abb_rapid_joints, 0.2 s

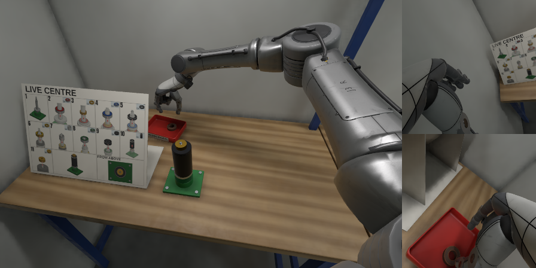R joints 91 47 -93 76 117 -39 -22, 780 -128 108, 1 0 -100, 52 86 0, 34, tips 13 16 134, 17 85 136, 7 47 80, -11 44 71. L joints 21 105 33 113 108 -100 37, 427 469 502, 0 0 -100, -100 0 0, 104, tips 9 10 133, 25 -112 135, 7 -113 135, -11 -113 131. Torso joints 708. Base. Head -20 41. Camera 135 -27 554, 70 -26 -66, -34 -94 0
T_ROB_R: MoveAbsJ [90.7,46.7,-93.3,76.0,116.8,-39.1,-22.3], vmax, fine, tool0;
T_ROB_R: g_MoveTo 34.3;
T_ROB_R: Set_thumb [12.9,15.8,134.0];
T_ROB_R: Set_index [16.5,85.4,135.6];
T_ROB_R: Set_middle [6.7,47.3,79.7];
T_ROB_R: Set_ring [-10.8,43.8,71.0];
T_ROB_L: MoveAbsJ [21.2,105.3,33.5,113.5,107.7,-99.9,36.6], vmax, fine, tool0;
T_ROB_L: g_MoveTo 103.7;
T_ROB_L: Set_thumb [8.7,10.1,133.0];
T_ROB_L: Set_index [24.9,-112.5,134.8];
T_ROB_L: Set_middle [6.5,-112.6,135.3];
T_ROB_L: Set_ring [-11.3,-113.4,131.3];
Set_torso [708.3];
Set_base [0.0,0.0,0.0];
Set_head [-20.1,41.5];

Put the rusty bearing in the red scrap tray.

T_ROB_R: MoveAbsJ [93.4,51.2,-92.8,79.6,118.4,-41.9,-22.0], vmax, fine, tool0;
T_ROB_R: g_MoveTo 34.4;
T_ROB_R: Set_index [16.6,85.5,135.6];
T_ROB_R: Set_middle [7.0,47.5,80.2];
T_ROB_R: Set_ring [-10.8,44.1,70.6];
T_ROB_L: MoveAbsJ [21.2,105.1,33.6,113.7,107.5,-100.0,36.7], vmax, fine, tool0;
T_ROB_L: Set_thumb [8.8,9.9,133.1];
T_ROB_L: Set_ring [-11.2,-114.0,131.5];
Set_torso [709.5];
